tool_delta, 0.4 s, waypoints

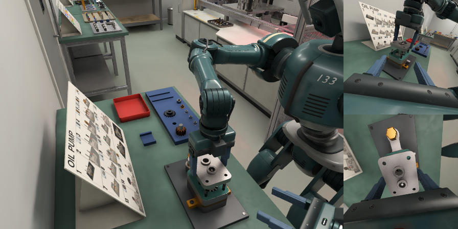R 94 495 455, 0 100 -1, 93 1 36, 84. L 222 494 333, -75 13 65, 66 1 75, 75. Base. Camera 631, -1 57 82, 100 2 0

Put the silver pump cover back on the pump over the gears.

R500500523500500500489 L500500500 B500500500
